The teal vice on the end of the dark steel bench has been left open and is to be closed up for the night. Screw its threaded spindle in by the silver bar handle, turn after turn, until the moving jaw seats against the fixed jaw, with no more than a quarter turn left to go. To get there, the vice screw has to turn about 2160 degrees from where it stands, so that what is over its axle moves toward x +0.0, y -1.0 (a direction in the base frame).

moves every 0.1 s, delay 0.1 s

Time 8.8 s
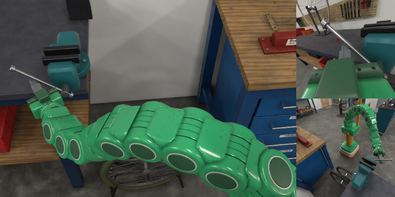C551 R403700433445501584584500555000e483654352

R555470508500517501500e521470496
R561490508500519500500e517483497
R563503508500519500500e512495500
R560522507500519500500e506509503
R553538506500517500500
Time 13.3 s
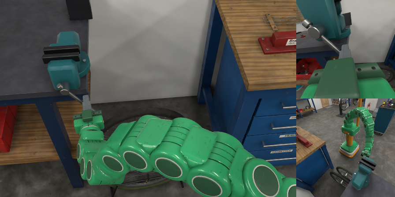C551 R437735439478500597597500522000e480677353

R440500495500482500500
R440486493500482500500
R445470494500483500500
R454454495500485500500
R467444496500489500500
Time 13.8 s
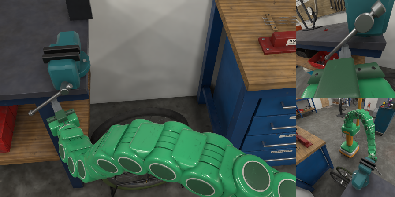C551 R408732437451500587587500549000e476679355

R483439498500494500500
R498435500500498500500
R515436503501504500500
R531443505501509500500e522454495
R545454507501513501500e523459495
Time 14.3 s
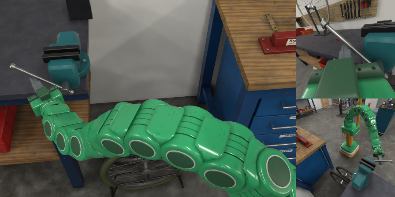C551 R402701436445500584584500555000e483656354

R554468508500516501500e521469493
R559484508500518500500
R563501508500520500500
R559518507501519500500
R553534506500517500500
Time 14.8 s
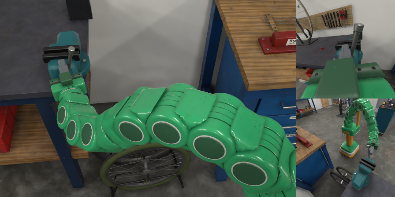C551 R431688439470500595595500530000e493641352

R541548505500513500500
R528556504500509500500
R511560502
R495562500500500501500
R478557498500494501500
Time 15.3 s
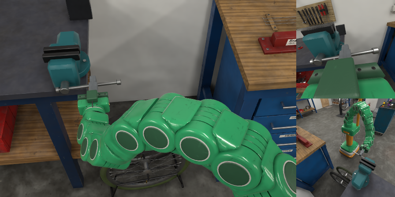C551 R449714441488500599599499512000e489658355

R464551497500490500500
R452538495500486500500
R443526494499483499500
R440506494499481500500
R439492493499481500500
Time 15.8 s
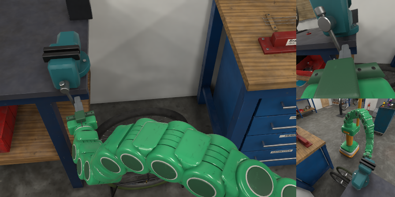C551 R428737440470499595595500530000e478681355

R444474494500482500500
R451460495500484500500
R465447496500489500500
R479441498500493499500
R495436500500498500500
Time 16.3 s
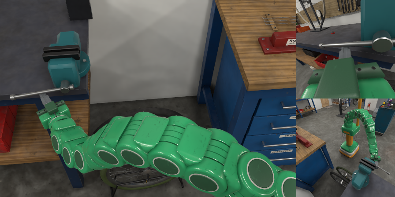C551 R401722437445500583583500555000e478673357

R511436503500503500500
R528443505501508500500
R542451507501512500500
R553468508500515500500
R559480508500518501500e520477497
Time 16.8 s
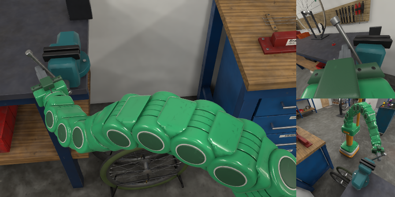C551 R410692438451500587587499549000e487648354

R562500507500519500500
R561515507500519500500
R554531507500518500500
R545546506500515500500
R531556504500510500500
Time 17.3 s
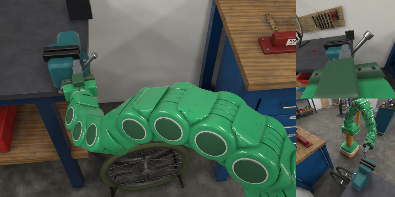C551 R441694442480500598598500520000e494644354

R516561502500506500500
R499564501500501500500
R483560499500496500500
R467554497500491500500
R455543495499487500500
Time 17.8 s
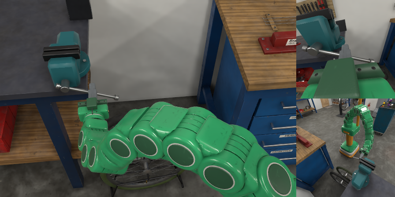C551 R445725443486499599599500514000e485669356

R446529494499483500500
R440512494500481500500
R440497494499481499500
R443480494499482500500
R450463494500484500500
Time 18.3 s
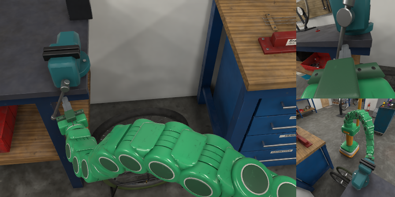C551 R416736441458500591591500542000e477682357

R461451496500488500500
R475442498500492500500
R491437500500496500500
R508437502500501500500
R524441505500507500500
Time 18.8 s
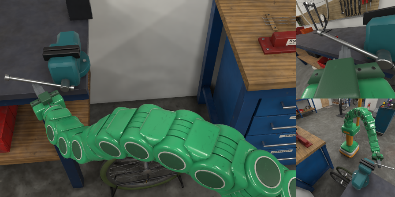C551 R399710438443500582582500557000e480664358

R539451507500512500500
R551463507501515500500
R558478508501517500500
R562495509500519500500e517488499
R562513508500520500500
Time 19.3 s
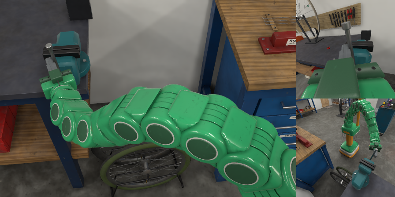C551 R421687441460500592592500540000e491643354

R558528507500518500500
R548544506500515500500
R535555504500512500500
R519561502
R504564501
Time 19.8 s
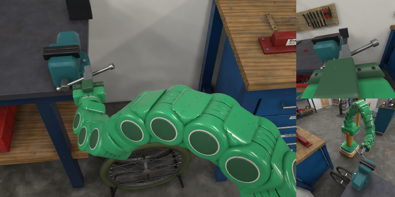C551 R447704444486500599599500514000e493651357

R486562499500497500500
R472556497500492500500
R465544496499490500500
R464531496499489499500
R470518497499490500500
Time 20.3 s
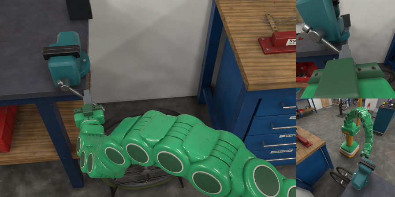C551 R438733444479499598598500521000e482677357

R477511497499492500500
R485507498499494499500
R490504498500496499500
R495502499500498500500
hold
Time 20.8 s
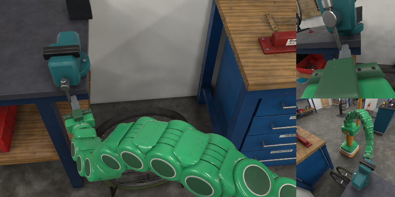C551 R427738443468500595595500532000e479682357

hold
R502501494
R507501487
R513501477
R517501470500500500540
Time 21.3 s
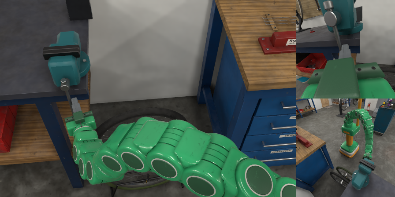C551 R429738439467500594594500533000e480681356

R519499464500500500540
R521499459500501500540
R518499461501501500540
R516500465501501500540
R511500474500501500540
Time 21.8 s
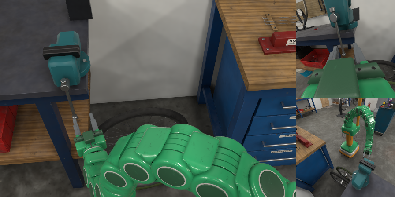C551 R439738419466500594594499534055e482676344

R507500483500501500532
R505500492
hold
hold
hold
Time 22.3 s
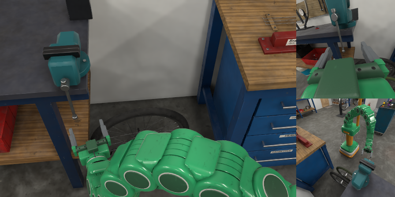C551 R442739412466500594594500534094e483675338

hold
hold
hold
hold
hold
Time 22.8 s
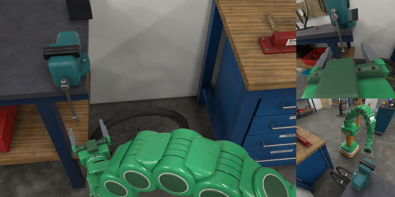C551 R442738412466500594594500534094e483675338

hold
hold
hold
hold
hold
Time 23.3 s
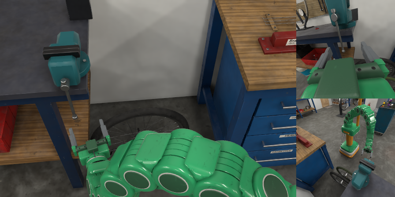C551 R442738412466500594594500534094e483675338

done
